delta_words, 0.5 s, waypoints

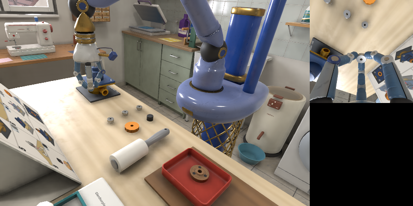R -211 276 610, 0 100 0, -67 -1 -74, 19, tips 0 -18 146, 16 8 146, -14 9 146. Base. Camera 410, 3 48 88, 100 -6 0

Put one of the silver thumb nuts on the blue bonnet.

R left 44 up 23 away 131 cw 1 tipright 1 close 15t500508496i490494494m509493495 B500500500
